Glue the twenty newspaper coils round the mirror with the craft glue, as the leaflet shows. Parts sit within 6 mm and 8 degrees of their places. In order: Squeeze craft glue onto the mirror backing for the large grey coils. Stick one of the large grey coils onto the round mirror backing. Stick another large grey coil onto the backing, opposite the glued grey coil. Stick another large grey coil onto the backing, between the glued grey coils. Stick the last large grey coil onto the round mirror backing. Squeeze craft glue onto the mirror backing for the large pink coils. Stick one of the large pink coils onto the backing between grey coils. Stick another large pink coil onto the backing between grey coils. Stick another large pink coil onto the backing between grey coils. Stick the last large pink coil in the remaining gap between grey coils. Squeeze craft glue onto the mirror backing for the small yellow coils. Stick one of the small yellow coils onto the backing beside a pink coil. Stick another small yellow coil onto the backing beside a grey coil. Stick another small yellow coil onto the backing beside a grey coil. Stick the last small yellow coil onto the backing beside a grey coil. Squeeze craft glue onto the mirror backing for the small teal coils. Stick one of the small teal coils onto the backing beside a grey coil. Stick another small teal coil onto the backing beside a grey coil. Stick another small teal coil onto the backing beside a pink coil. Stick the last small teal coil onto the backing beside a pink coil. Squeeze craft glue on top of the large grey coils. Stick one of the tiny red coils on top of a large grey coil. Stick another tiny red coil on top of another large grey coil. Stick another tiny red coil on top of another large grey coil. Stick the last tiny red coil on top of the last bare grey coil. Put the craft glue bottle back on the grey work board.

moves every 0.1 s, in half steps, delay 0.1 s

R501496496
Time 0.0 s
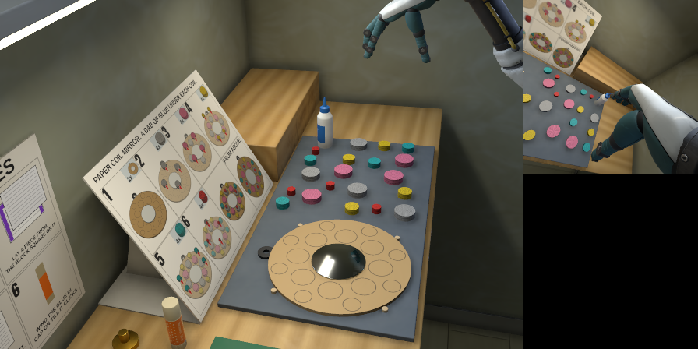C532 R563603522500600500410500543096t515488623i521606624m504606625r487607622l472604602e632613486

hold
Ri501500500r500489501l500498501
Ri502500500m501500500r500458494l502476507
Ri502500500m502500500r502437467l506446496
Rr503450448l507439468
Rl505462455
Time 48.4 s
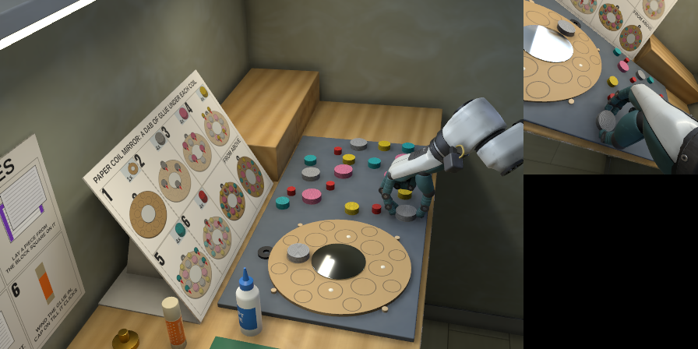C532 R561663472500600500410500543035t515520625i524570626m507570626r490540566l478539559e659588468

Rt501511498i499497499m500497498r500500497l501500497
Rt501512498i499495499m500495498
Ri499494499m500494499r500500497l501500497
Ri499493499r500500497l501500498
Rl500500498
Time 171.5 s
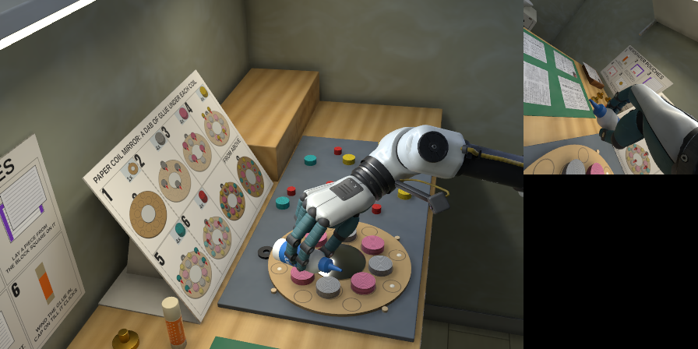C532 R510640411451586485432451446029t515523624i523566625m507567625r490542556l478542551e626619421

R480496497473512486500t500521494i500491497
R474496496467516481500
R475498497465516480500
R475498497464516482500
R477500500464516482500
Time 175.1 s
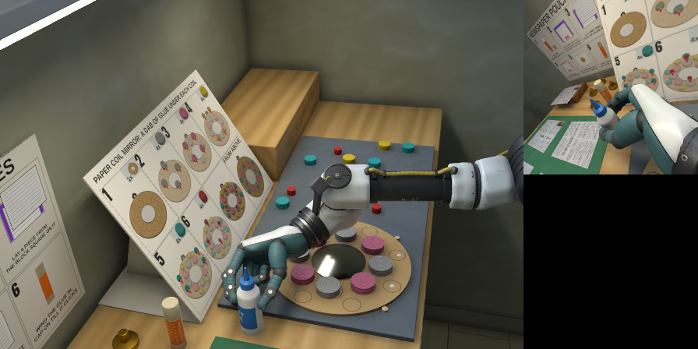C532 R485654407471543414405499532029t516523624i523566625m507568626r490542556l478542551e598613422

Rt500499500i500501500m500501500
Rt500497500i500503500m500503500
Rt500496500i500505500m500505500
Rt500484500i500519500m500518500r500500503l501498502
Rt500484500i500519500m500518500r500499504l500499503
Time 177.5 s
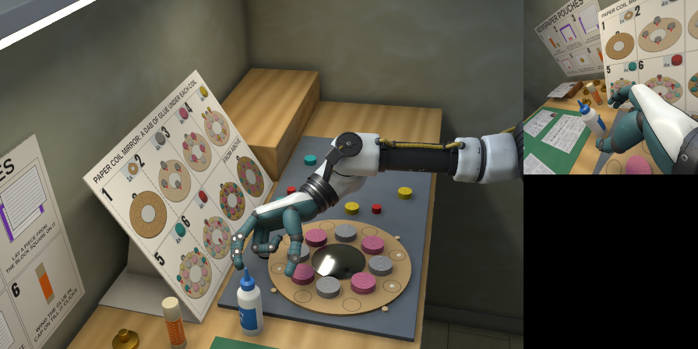C532 R493649422477555420403491522067t515506624i524588625m506588626r490540566l478539559e604612434

R537480555534476507500t500501500i500498500m500497499
R540484554534476507500t501505500i500498500m500498499r500500499
R540486552534474507500t500503500i500497500m500497500r501500500
R538488551534474507500t500504500
R538488551533474508500i500499500m500499500r500500501
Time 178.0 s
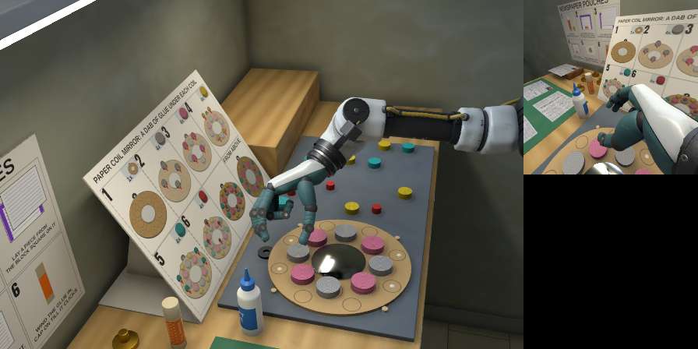C532 R503646438488577437402482496045t515517624i524577625m506576625r490540565l478539559e609606448

R540490552531472508500t500506499i500497499m500497499r500500499l500500499
R542492552532472506500t500502500i500499500m500499500r499500500l501500500
R544496553530472505500t500506499i500496499m500497499r500500499l500500499
R545500551530470505500t500498500i500501500m500501500r500500501l500500501
R545502549530470505500
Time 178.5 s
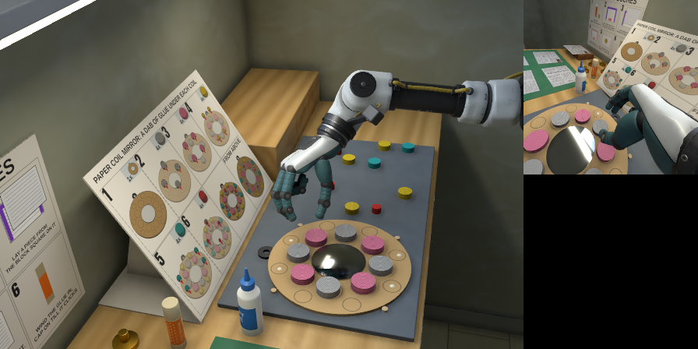C532 R513646452496591458407481469036t515522624i524573625m506573625r490540565l479539559e613600458

R544502549528468504500i500502501
R544504549528468504500
R545508549528468504500
R547512546526468504500
R547516546526466504500
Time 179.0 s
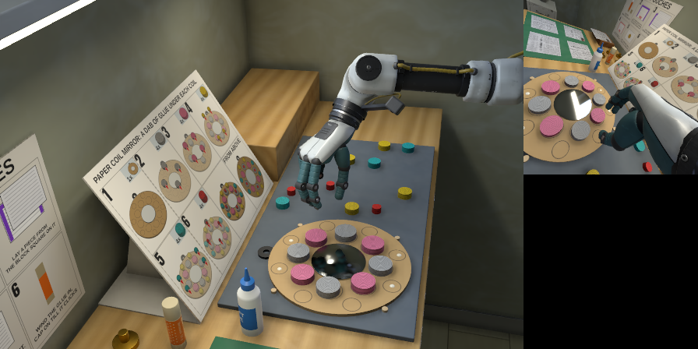C532 R524648465500598481420488442041t515519624i524575626m506575625r490540566l479539560e617594464

R544520542525466503500
R541524539523468502500
R535530532517474500500
R527536523511484500500
R520544514
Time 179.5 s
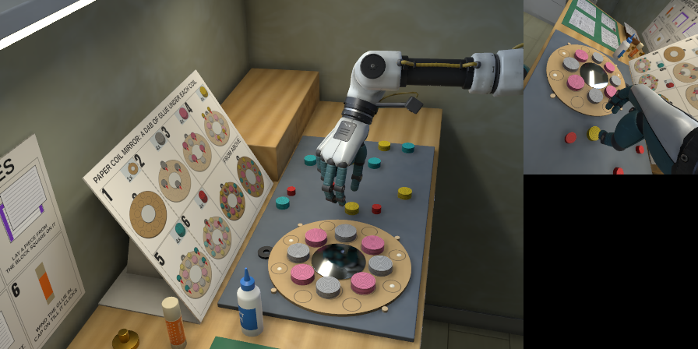C532 R534654476500600499437499422041t515519624i524575626m506575625r490540566l479539560e618593466

R512544507502498501500
R506534502
R500520500
hold
hold
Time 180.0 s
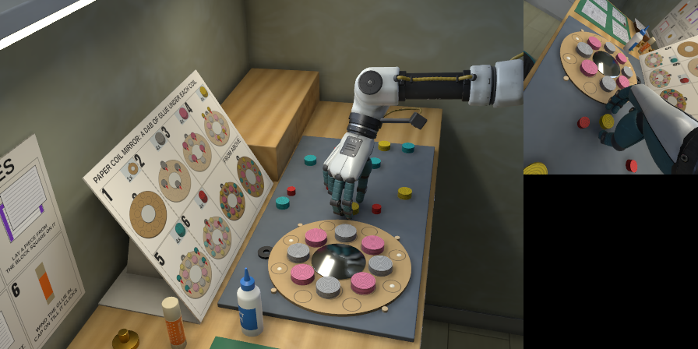C532 R536663477500600500439500421041t515519624i524575626m506575625r490540566l479539560e617596463

hold
Rt500505501i500494500m500496501
hold
Rt500505500i500494500m500495500
Rt500506500i500494500m500494500
Rt500506500i500494500m500494500
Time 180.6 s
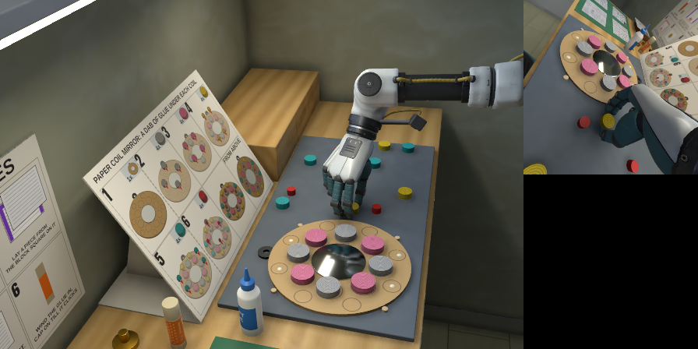C532 R536663478500600500439500421030t515524625i524569626m506570626r490540566l479539560e616596463

Rt500505500i500494500m500495500
Rt500501500i500494500m500494500
Rt500504499i500498499m500498499
Rt501510497i499497498m500497498r500500498l500500498
Rt501515496i499496498m500496497r500500497l501500497
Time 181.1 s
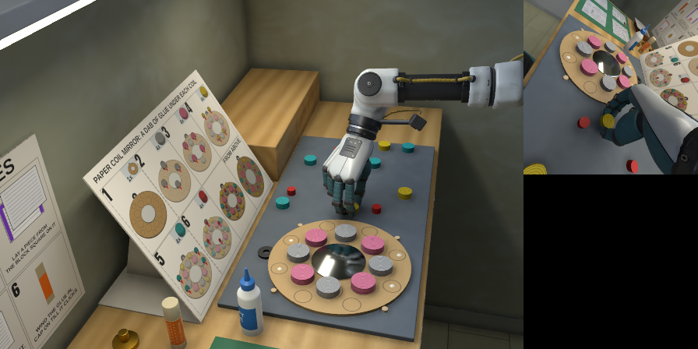C532 R536663477500600500439500421023t515526625i524563626m507564626r490540566l479539560e616596463

Rr500500497
Rt501512497i499494499m499494498r500500497l501501497
Rr500500497
Rr500500497l500500498
Rm500494498r500500497l500500498
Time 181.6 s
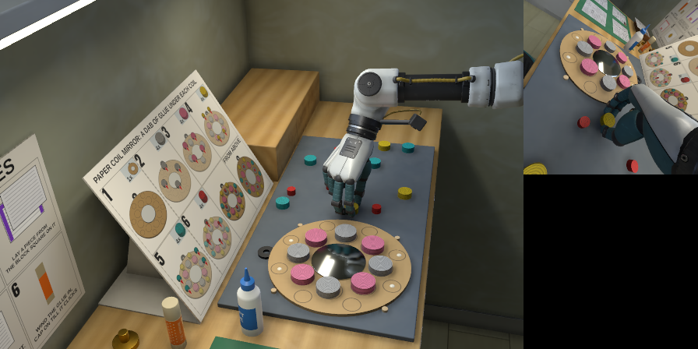C532 R536663478500600500439500421021t515529624i524564626m506565625r490540561l479540555e616596463

hold
Ri499494498r500501497l500501498
R501496498
R501486498
R501476498r499501499l500501498
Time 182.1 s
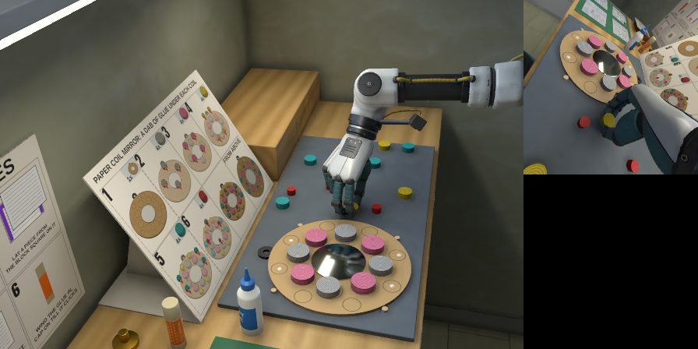C532 R536663477500600500439500421021t515529624i524564625m506565625r490541557l479541552e617596463

R504468491500496500500
R507466481500490500500
R515470465500478500500r500501499
R522476453500468500500
R527484442500462500500
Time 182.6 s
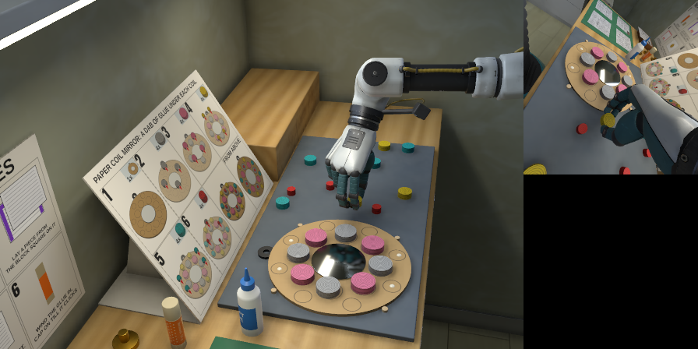C532 R537657473500600500447500415021t515529624i524564625m506565625r490542556l478542551e619594465

R527488435501460498500
R525492435499458497500
R524494438498458499500
R523496440498458499500
R522498442500460500500
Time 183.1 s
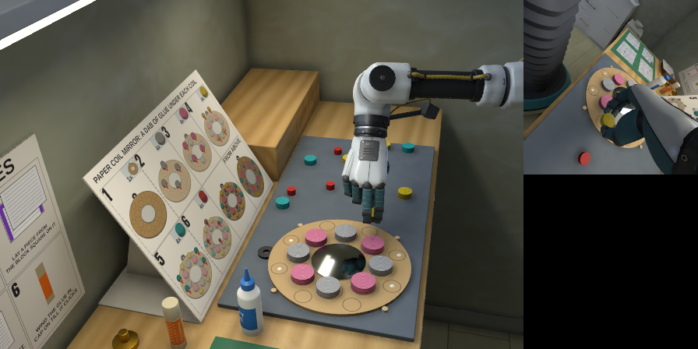C532 R544655458500600500482500402021t515529624i524564625m506565625r490542556l478542551e621598461

R521500439500460500500
R523502440500460500500
R521506444501462498500
R519510451501466498500
R514518464
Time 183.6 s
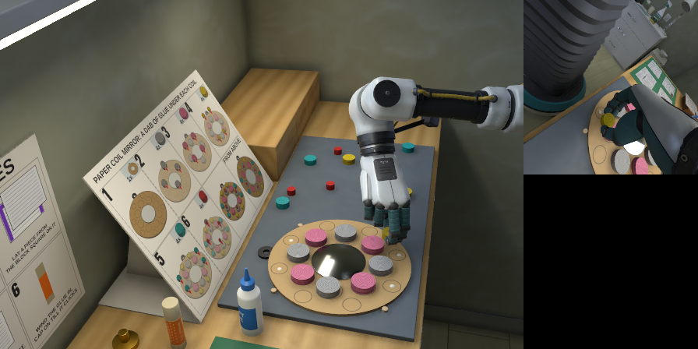C532 R549657444500600500514500401021t515529624i524564625m506565625r490542556l478542551e619606452

R509524478500492500500
R504526489500498500500
R502522494t500512497i499494498r500501500
R501512496
hold
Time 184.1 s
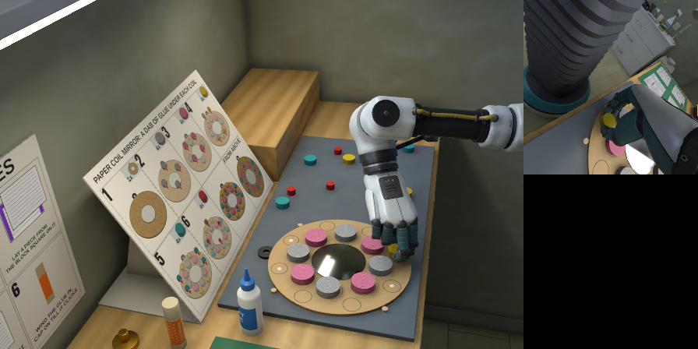C532 R550662441500600500518500402021t515528624i524563625m506565625r490543556l478542551e619609447

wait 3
Rt500506498i500497499m500497499
Rt501500500i500499500m500499500
Rt500498500i500502500m500502500
Rt500496500i500505500m500505500
Rt500496500i500505500m500505500
Rm500503500
Rt500496500
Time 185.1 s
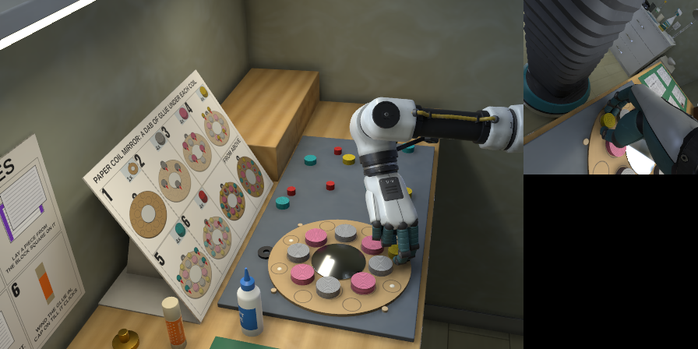C532 R550662441500600500518500402028t515526624i524568625m506569625r490543556l478542551e619609447

hold
R500492500t500496500
R502480501
R500470504500502500500t500499500i500501500r500499502l500499501
R498468516500508500500t500501500r500500504l501497503
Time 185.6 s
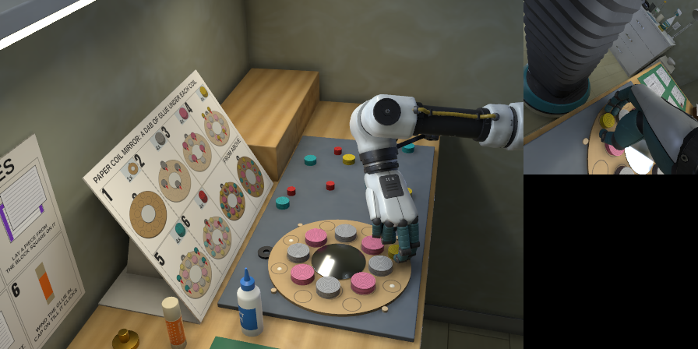C532 R551660442500600500517500402034t515521624i524569625m506570625r490543557l478542551e620608449

R496472533500518500500t500502500i500501500r500499504l500499504
R495478547500528500500i500501500r500499503l500499503
R495484554500538500500t500496500i500505500m500505500r500497504l500499505
R496488556500542500500r500498504
R496492556500544500500r500499504l501500504
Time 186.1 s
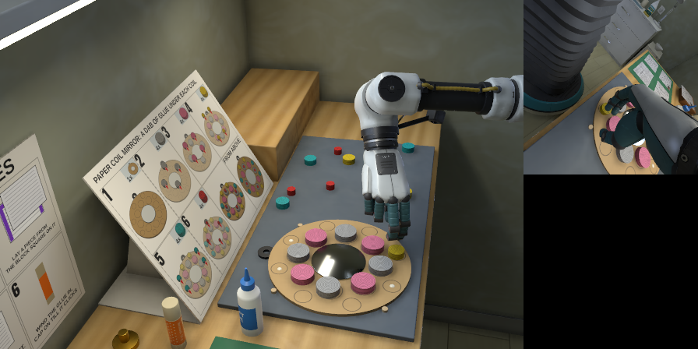C532 R550655451500600500497500400037t515521624i524573625m506573625r490540562l478539557e623601458

R494492555500542500500
R492492555500542500500r500500502
R492492555499542502500
R492494555499542502500
R492494555502542501500
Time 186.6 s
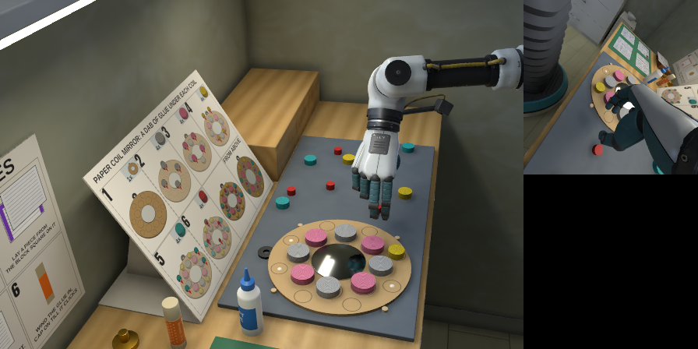C532 R548654465500600499462500408042t515518624i524575625m506575625r490540566l479539560e628590469

R490494554502542501500
R491496557502542501500
R493496557500542500500
R495496558500542500500
R494496555500544500500
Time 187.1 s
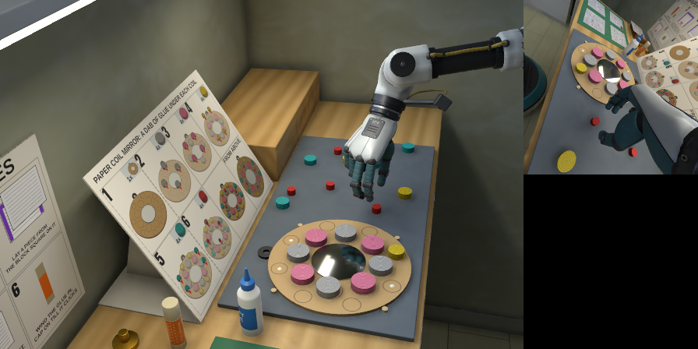C532 R546654481500600500429500429042t515518624i524575625m506575625r490540566l479539560e632581475

R492498555502542501500
R492498555502542501500
R493500553502542501500
R495500554500542500500
R495500554500542500500
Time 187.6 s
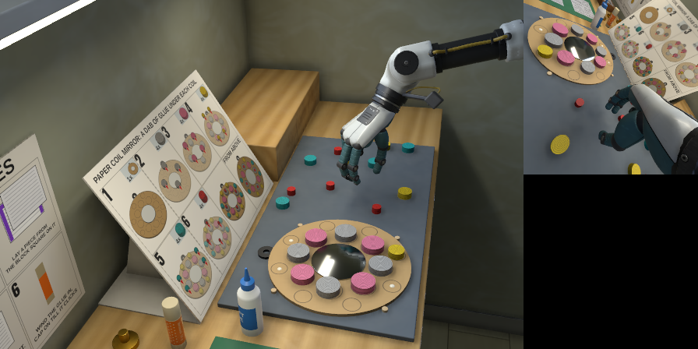C532 R544654493500600500411500455042t515518624i524575625m506575625r490540566l479539560e633578477

R494498555502542501500
R494500555502542501500
R495502554502542501500
R492502555500544500500
R492502555500544500500
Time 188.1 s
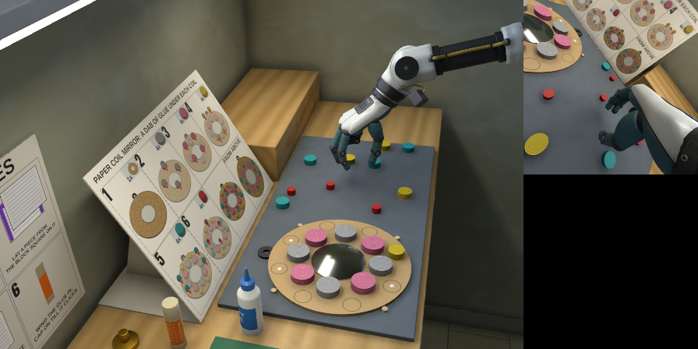C532 R542655509500600499400500493042t515518624i524575625m506575625r490540566l479539560e633579476

R489504556502542501500
R491506552502540501500
R493508547503538499500
R495514541503528499500
R497522537502516501500
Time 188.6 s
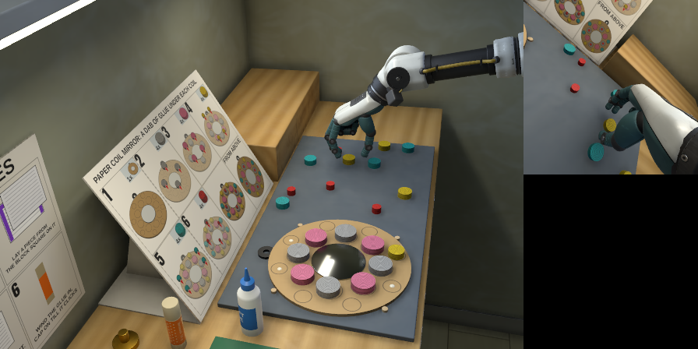C532 R540658522500600500403500525042t515518624i524575625m506575625r490540566l479539560e627586472

R496528526
R498528510
R500520500
R501508496
hold
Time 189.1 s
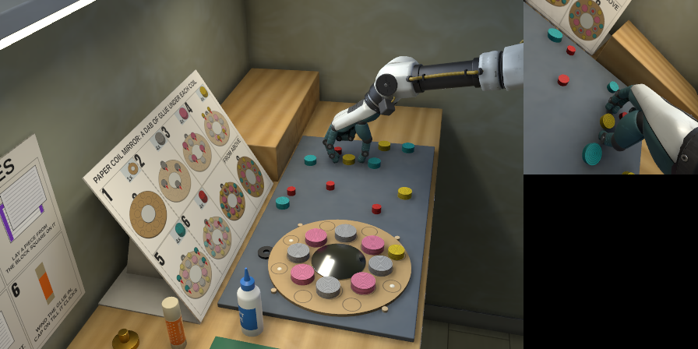C532 R540664526499600500404500527042t515518624i524575625m506575625r490540566l479539560e621589469

hold
Rt500505500i500495500m500495500
hold
R501496496i500495500m500495500
Rt500503500i500495500m500495500
Rt500503500i500495500m500495500
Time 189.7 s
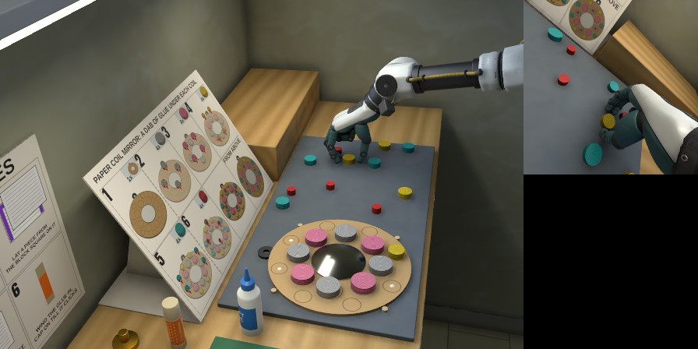C532 R540664525500600500404500527032t515523624i524569625m506570625r490540566l479539560e621590469

Rt500503500i500495500m500495500
Rt500504500i500495500m500495500
Rt500504500i500495500m500495500
Rt501500500i500495500m501500500
Rm500501500
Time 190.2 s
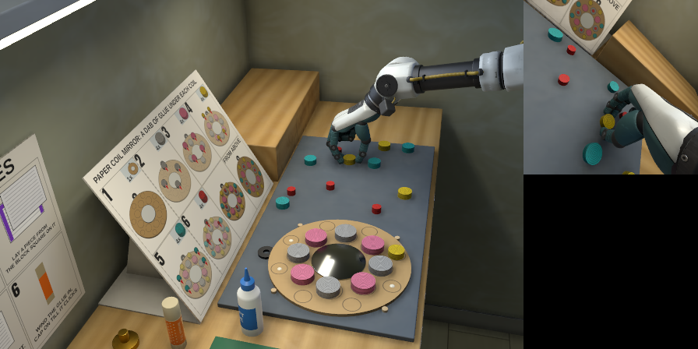C532 R540664525500600500404500527023t515525625i524562626m506563626r490540566l479539560e621590469

Rt500506499i499498499m500497499r500500499
Rt500511498i499497499m500494498r500500497l500500498
Rt500509499i499498499m500496499
R501494496t501510498i499497499m500496499r500500497l500500497
R501486498r500500497
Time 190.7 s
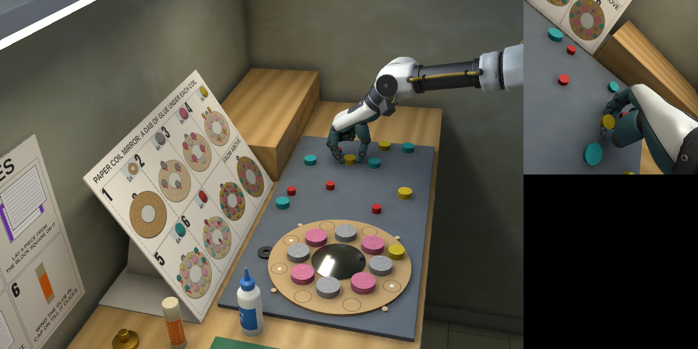C532 R540664525500600500404500527022t515525625i524561626m507563626r490540564l479539558e621589469

R500474496r500500497l501501498
R499466485500498500500t500509498i500495499m499495498r500500497l501501498
R502468467501494498500r500500497l500501498
R504474444500484500500l500500498
R504480422500474500500r500501498l500500498
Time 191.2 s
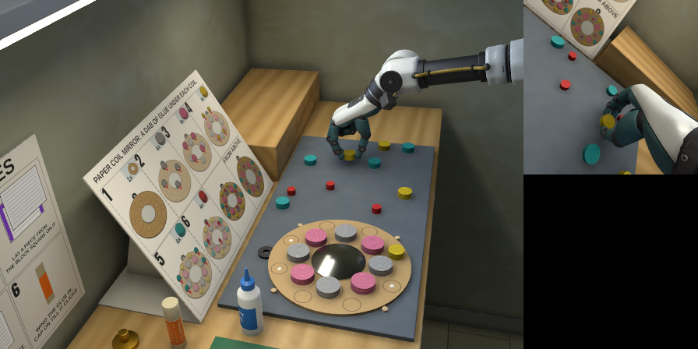C532 R540658522500600500403500525021t515526624i524561626m506563626r490540559l479540554e628586472

R506486406500464500500t500510498m500494498r500501498l500501498
R505488397500460500500t500511497i499497498m500493497
R505490391498456499500r500501499l500501498
R506490389498456499500t500511497i499498499
R504492388498456499500r499501499
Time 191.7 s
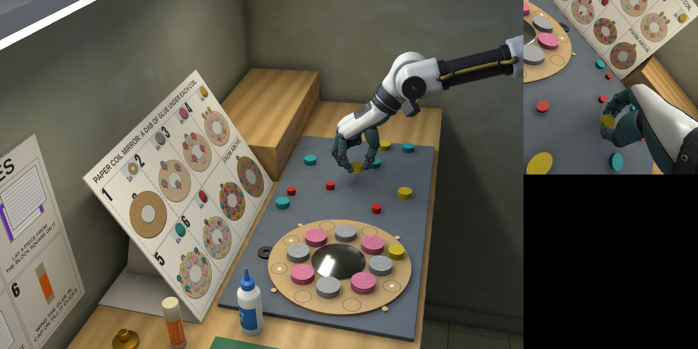C532 R541656499500600501400500494020t515527624i523559624m506563626r490541557l478542551e637581474

R502492387498456499500
R502494387498456499500
R504496388500456500500r500502499
R506496389500458500500
R504494388498458499500
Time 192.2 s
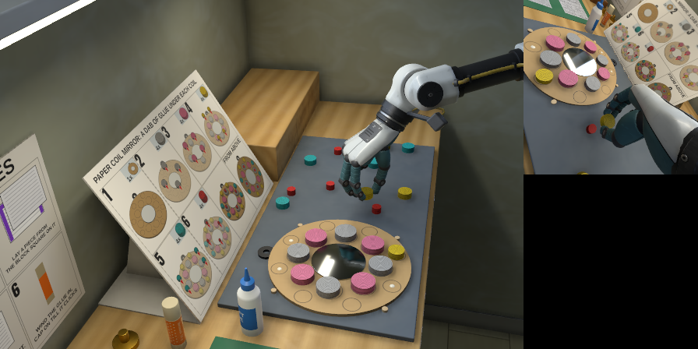C532 R542655475500600500408500462020t515527624i523560625m506563626r490542556l478542551e639584472

R503494392498456499500
R505498393498456499500
R505502391500456500500
R505504391500458500500t499510498
R503504392500458500500
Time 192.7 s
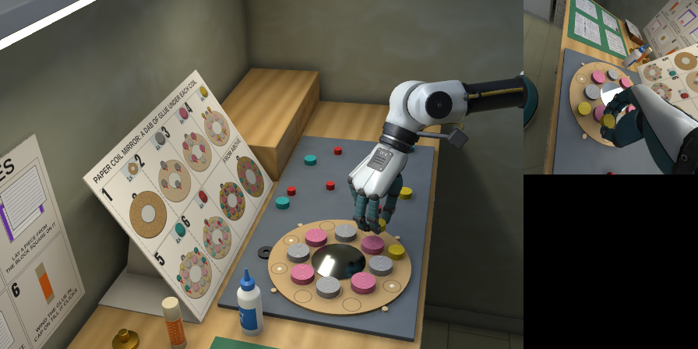C532 R544655446500600500430500429020t515527624i523560625m506563626r490543556l478542551e638601458

R501506397498460499500
R500506410498468499500
R499510423500478500500
R501516442501488498500
R502524462
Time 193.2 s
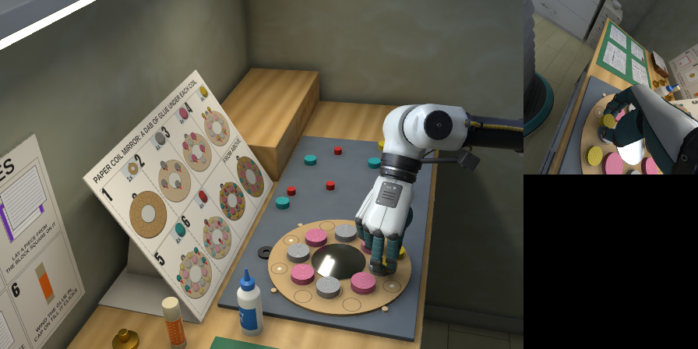C532 R544658424499600500451500413020t515527624i523559625m506563626r490543556l478542551e632614437

R503524482
R503522493
R501512498
Rt498510497
hold
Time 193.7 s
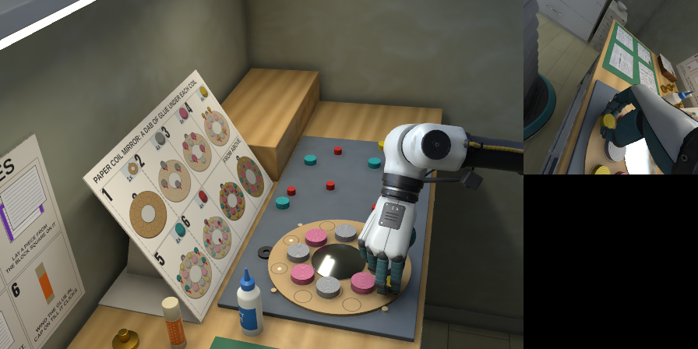C532 R545662421500600500452500412020t515527624i523559625m506563625r490543556l478542551e632616433

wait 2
Rt499508498i500499500m500494498
Rt500503500m500498500
Rt500499500i500501500m500501500
Rt500497500i500503500m500503500
Rt500495500i500506500m500505500
Rt500493500i500511500m500509500r500498504l500499504
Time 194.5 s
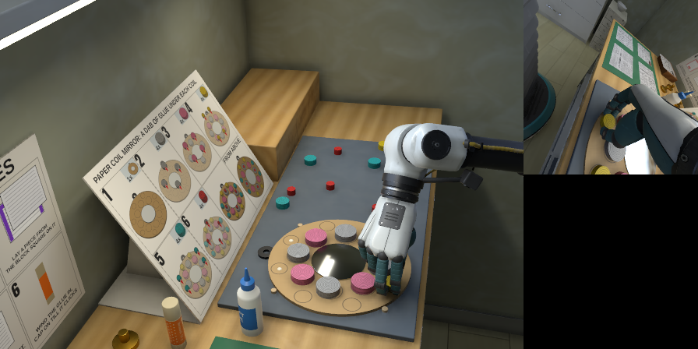C532 R545662421500600500452500412023t515525624i523561625m506565625r490543556l478542551e631616433

Rt500492500m501509500l500499503
Ri500508500m501508500r500498507l501498505
R500498500t500495501i501505501r500499504l500500503
R500486500t500499501m500504501r500499506l501499505
R499474502t501506500i500499500m500498500r500500503
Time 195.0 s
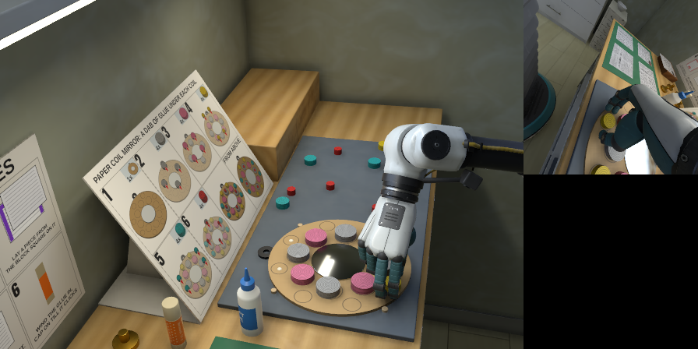C532 R545662421500600500452500412042t515517624i524573625m507575625r490541563l478540556e632616433

R499466515500504500500t501512498i499495499m500494499r500500499l501500500
R497470531500508500500t501514498i499493499m500493499l500500497
R495476554500520500500t499500500i500500501m500500501r500500501l500500501
R491482567500532500500t499491501i501506501m500505501r500500502l500500502
R493486574500540500500l500500502
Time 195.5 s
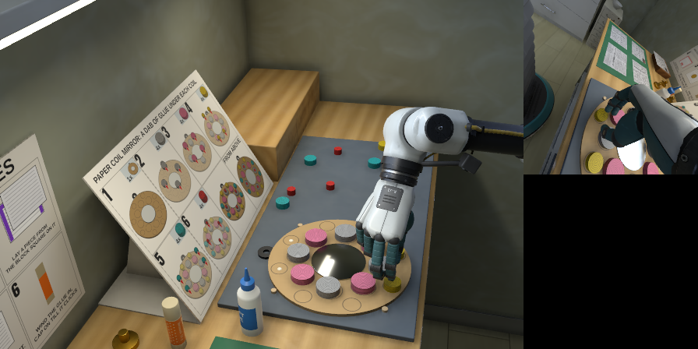C532 R544656428500600500444500417028t515527623i523570625m506571625r490540564l479539558e634610446

R493490574499542502500r500500501l500500501
R495492575499542502500
R495492575502544501500
R497492576502544501500
R497494576500542500500
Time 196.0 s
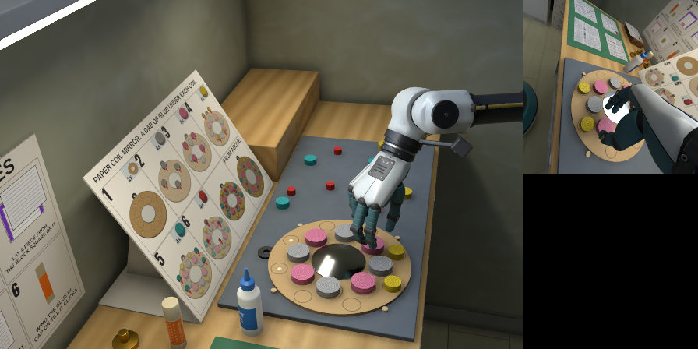C532 R542654447500600500419500442041t515519624i524575626m507575625r490540566l479539559e640598461

R499496577500542500500
R501496575500542500500
R501496575502542501500
R503496576502544501500
R504498574502544501500
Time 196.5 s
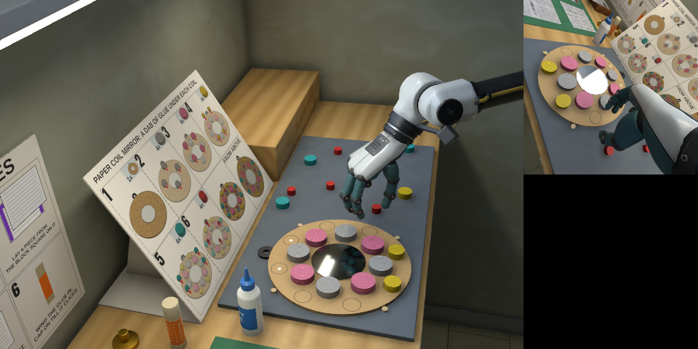C532 R542654466500600499404500474041t515519624i524575626m507575625r490540566l479539559e644587470

R506498573501544498500
R509498572501542498500
R511498573502542501500
R513500573502542501500
R513498573500542500500
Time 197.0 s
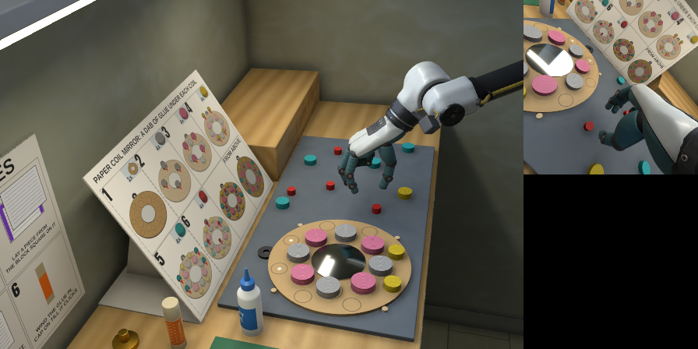C532 R545654485500600500400500510041t515519624i524575626m507575625r490540566l479539559e645581473

R515498572500544500500
R518498575502544501500
R523498575502544501500
R525498576501542498500
R525500574501542498500
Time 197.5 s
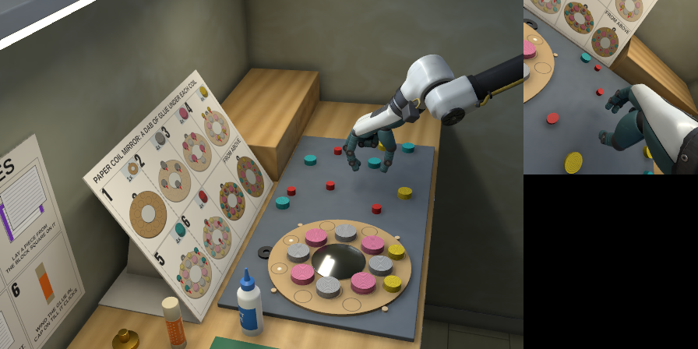C532 R549654504499600500410500545041t515519624i524575626m507575625r490540566l479539559e645576476

R525500574500542500500
R528502573502544501500
R529502575502544501500
R530506573500542500500
R531506572501540498500
